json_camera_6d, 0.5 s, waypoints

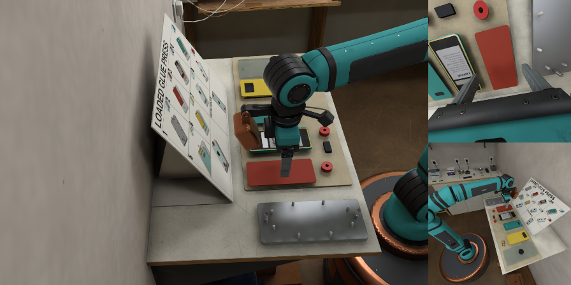R 158 32 1002, 5 69 72, 3 72 -69, 88. Camera 832, -5 -69 -73
{"arm": {"position": [0.158, 0.032, 1.002], "rotation": [0.998, -0.053, -0.017, 0.026, 0.724, -0.689], "gripper": 0.088}}

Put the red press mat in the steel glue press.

{"arm": {"position": [0.160, 0.040, 1.012], "rotation": [0.998, -0.054, -0.015, 0.029, 0.725, -0.689], "gripper": 0.088}}
